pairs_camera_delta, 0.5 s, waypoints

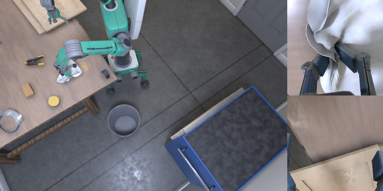R -678 -583 1489, -5 32 95, -100 6 -7, 114. L -612 -158 1537, -5 33 94, -68 -70 21, 13. Base. Camera 2225, 5 -32 -95

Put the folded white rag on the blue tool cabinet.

R: position x=+0 y=+0 z=+0 | L: position x=-6 y=-7 z=+4 grip=-10 | base forward=+0 left=+0 turn_left=+0.0
